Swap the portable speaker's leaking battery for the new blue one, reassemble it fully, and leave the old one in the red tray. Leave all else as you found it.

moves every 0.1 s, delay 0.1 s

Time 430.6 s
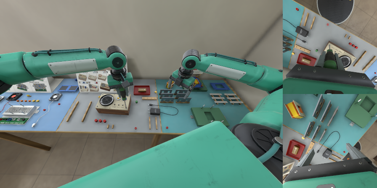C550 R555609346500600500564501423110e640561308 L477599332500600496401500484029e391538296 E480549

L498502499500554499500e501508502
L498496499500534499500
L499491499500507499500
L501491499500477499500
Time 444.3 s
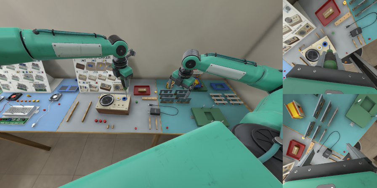C550 R555609346500600500564501423110e640561308 L478594350502600503576501435029e400522295 E480549

L498499519501445499500e519491504
L498499516500444500500e520492504
L499498513500445500500e519491503
L499499509501444500500e517492502
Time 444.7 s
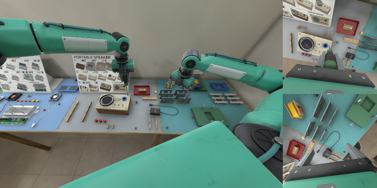C550 R555609345500600500564501423110e640561308 L478594358499600503599500512029e408517296 E480549

L498499505501445500500e516490500
L497499500501445500500e515489499
L498499498501449500500
L499499497501468500500
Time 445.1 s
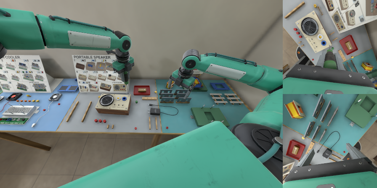C550 R555609345500600500564501423110e640561308 L477594360496600502552500586029e415511296 E480549

L499499498500489500500
L499499498500498500500
hold
hold
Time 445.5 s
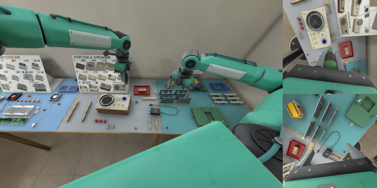C550 R555609345500600500564501423110e640561308 L477594360496600502543500591029e416511295 E480549

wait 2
L501504500500517499500e499507504
L502509500499532499500e497514506
L501511500500524499500
L500509500500512500500
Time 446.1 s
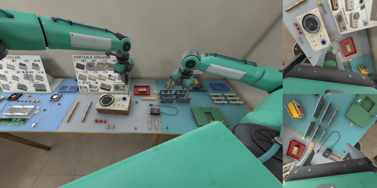C550 R555609346500600500564501423110e640561308 L478597360497600502563500578029e415513296 E480549

L501504499500524500500
L502502499500544500500e492514504
L501502499500554499500
L501502499500556499500e489519505
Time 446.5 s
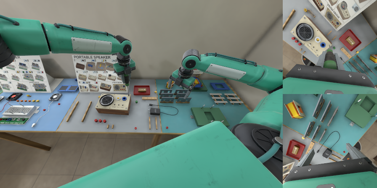C550 R555609346500600501564501423110e640561308 L478598361498600503588501547029e413517298 E480549

L502502499499556499500
L502502499500556500500e493517504
L502502498500555499500
L502502497500556499500e494517504
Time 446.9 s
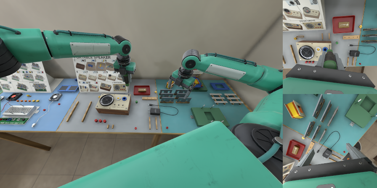C550 R555609346500600500564501423110e640561308 L479598361501600503594501467029e409524299 E480549

L502502497500557499500
L501502497500556499500e495516503
L500502497500556499500
L500502497500556499500e497515503
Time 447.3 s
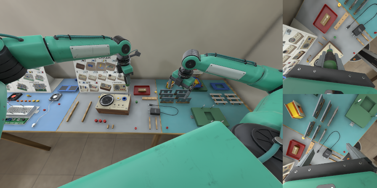C550 R555609346500600500564501423110e640561308 L480598360503600502538500408029e406529300 E480549

L500502497500556499500
L499502496500556499500e499512503
L499502496500556499500e499512503
L498502497500555499500e500511503
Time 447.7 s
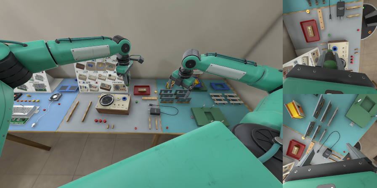C550 R555609346500600500564501423110e640561308 L480598359503600498457500410029e405534301 E480549

L498502497500557499500
L498502498500556499500
L498502498500556499500e502510503
L498501499500552499500
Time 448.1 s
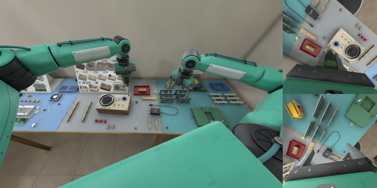C550 R555609346500600500564501423110e640561308 L479599359501600496404500471029e405539302 E480549

L499496499500532499500
L500490499501506499500
L501490498501477499500e501492499
L501494497500455500500e502491499
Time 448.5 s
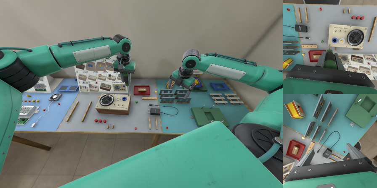C550 R555609345500600500564501423110e640561308 L479597359500600496401501516029e405539302 E480549

L502498498500444500500e502492499
L502499500500443500500
L501499500500442500500e502493499
L500499500500443500500
